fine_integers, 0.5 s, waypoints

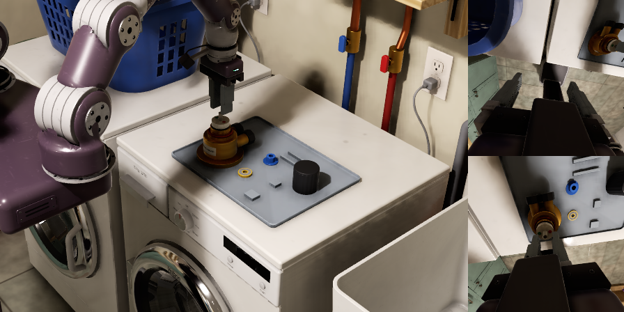R 503 -58 145, 0 -1 -100, 1 -100 1, 26. L 410 185 291, 0 0 -100, 0 -100 0, 94. Base. Camera -492 -1236 1031, 55 62 -55, 76 -65 2
50297,-5841,14452,31322,158,-30,2602,40956,18463,29146,31414,0,-29,9400,0,0,0

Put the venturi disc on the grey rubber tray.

50287,-5462,14366,31401,159,-6,2602,40948,18438,29149,31412,0,-16,9400,-15,-16,1
